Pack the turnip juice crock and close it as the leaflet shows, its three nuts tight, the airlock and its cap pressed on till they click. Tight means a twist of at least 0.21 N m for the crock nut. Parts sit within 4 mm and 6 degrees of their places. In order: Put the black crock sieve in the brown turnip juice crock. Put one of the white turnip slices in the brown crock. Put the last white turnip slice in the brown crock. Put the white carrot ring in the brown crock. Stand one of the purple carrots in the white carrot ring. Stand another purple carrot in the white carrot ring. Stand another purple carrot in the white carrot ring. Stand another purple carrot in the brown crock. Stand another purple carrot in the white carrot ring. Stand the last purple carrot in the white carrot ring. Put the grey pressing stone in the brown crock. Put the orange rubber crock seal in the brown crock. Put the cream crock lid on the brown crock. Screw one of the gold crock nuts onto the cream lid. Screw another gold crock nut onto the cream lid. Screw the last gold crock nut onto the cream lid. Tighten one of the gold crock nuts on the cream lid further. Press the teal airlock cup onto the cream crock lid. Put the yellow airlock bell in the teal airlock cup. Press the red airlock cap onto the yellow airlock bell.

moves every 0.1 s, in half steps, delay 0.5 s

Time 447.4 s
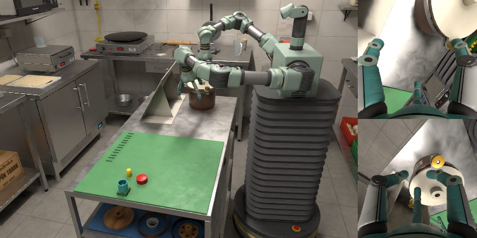C527 R538644692500600500506500400044t500470646i526515647m474515647e596573731 L517650627522594525558467574142t500582647i571459647m429459647e545603555

hold
L504512498
L504528501
L506540502
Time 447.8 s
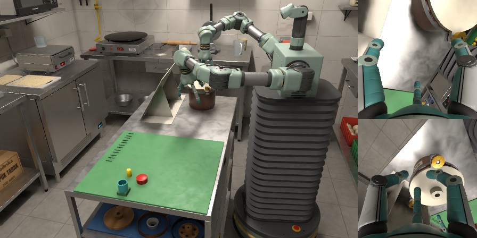C527 R538644692500600500506500400044t500470646i526515647m474515647e596573731 L517652626523594526564465569142t500582646i571459647m429459647e545604554

L505544504
L506544502
L506544502
L507540501
L506534499
L506522499
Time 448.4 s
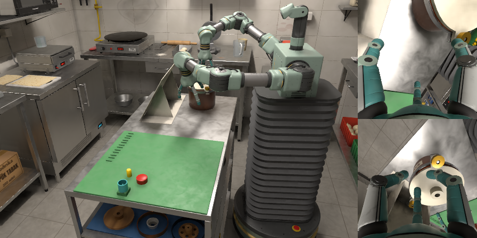C527 R538644692500600500506500400044t500470646i526515647m474515647e596573731 L517656626523594526564465569142t500582646i571459647m429459647e545607554

hold
hold
hold
hold
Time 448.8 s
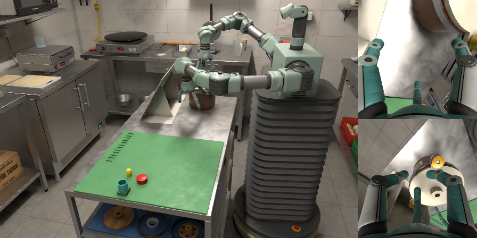C527 R538644692500600500506500400044t500470646i526515647m474515647e596573731 L517663627523594526564465569142t500582646i571459647m429459647e545612554

L504498498
L508498499497498500500
L514498501
L517498501
L517496498500496500500
